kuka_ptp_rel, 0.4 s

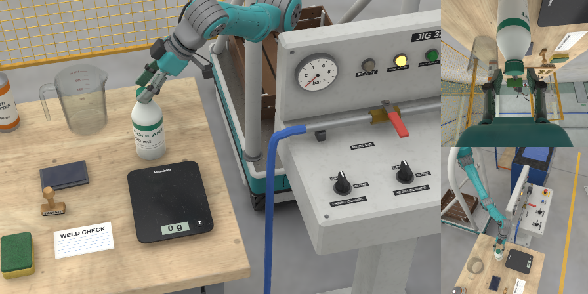R joints 42 61 64 -31 -96 40, 858 -656 1099, -4 -65 -76, 100 -6 0, 48. Camera 2140 -721 2175, -70 13 -71, 21 98 -3

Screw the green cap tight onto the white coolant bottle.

PTP_REL {A1 0.13, A2 1.05, A3 -0.41, A4 0.45, A5 -0.77, A6 -0.27}
GRIP(43.6)
